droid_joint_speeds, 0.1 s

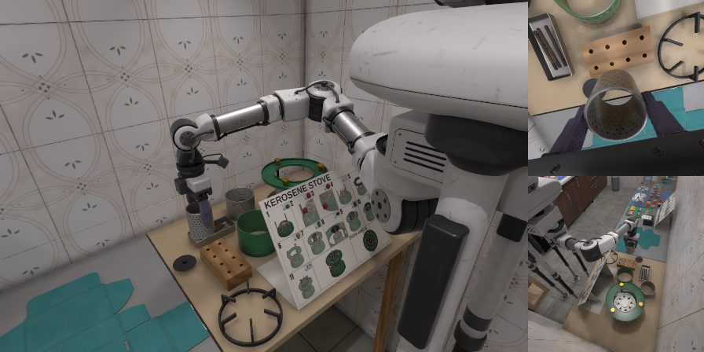R joints 26 107 -94 103 -74 82 -15, 686 221 222, 1 0 -100, -100 -1 -1, 69. Torso joints 658. Base. Camera 21 462 671, 73 -51 -45, -59 -80 -5

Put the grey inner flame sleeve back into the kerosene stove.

[0.42, 0.15, 0.26, 0.03, 0.19, 0.20, -0.33, 0.43, 0.000, 0.000, 0.000, 0.00]
